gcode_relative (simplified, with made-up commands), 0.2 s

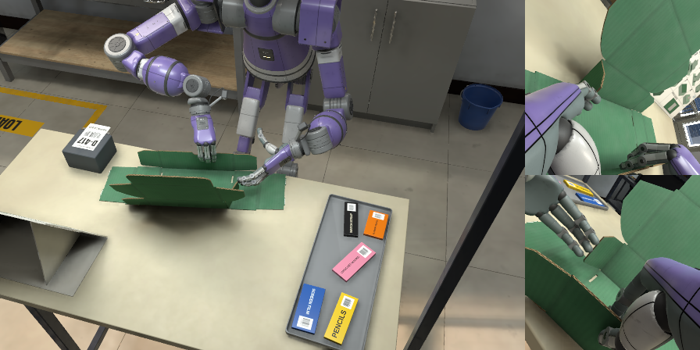R 467 -60 859, 13 6 -99, 90 42 14, 0, tips 17 40 123, 21 53 126, 4 51 124, -12 48 121. L 466 55 905, -15 -99 -5, -90 11 42, 96, tips 15 36 106, 21 -130 106, 4 -131 108, -13 -131 104. Base. Camera 1414 398 1916, -64 -20 -74, -28 96 -2

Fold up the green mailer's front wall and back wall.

T1 G91 G1 X-5.7 Y2.9 Z0.0
T2 G91 G1 X-37.1 Y14.1 Z-3.7 A1.8 B-2.0 C1.0 S96.0
T2 M100 (index) -0.1 0.1 1.1
